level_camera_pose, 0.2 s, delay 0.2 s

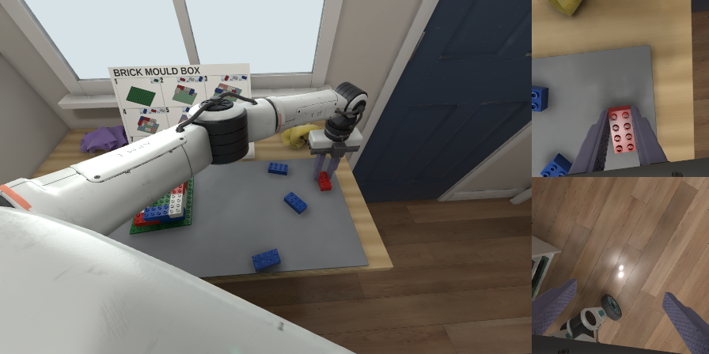R 539 410 -77, 0 100 0, 39 0 -92, 128. L 180 501 414, 0 100 0, 99 0 10, 30. Base. Head 22 51. Camera 531, 0 78 63, 100 0 0
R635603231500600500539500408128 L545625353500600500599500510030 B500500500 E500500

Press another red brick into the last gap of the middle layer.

L538610352500600500599500511000 E499500
